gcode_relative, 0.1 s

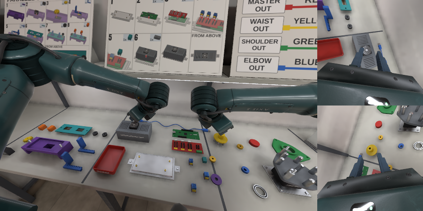R 463 -172 149, 43 -53 -73, -87 -46 -17, 41. L 471 172 153, 43 55 -72, 87 -46 17, 37. Base. Camera 117 14 436, 84 13 -53, 16 -99 0

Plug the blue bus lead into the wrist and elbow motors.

T1 G91 G1 X10.9 Y-1.1 Z-7.6 A-0.5 B0.4 C-1.5 S40.8
T2 G91 G1 X20.2 Y5.3 Z-6.5 A1.2 B-1.0 C1.2 S30.8
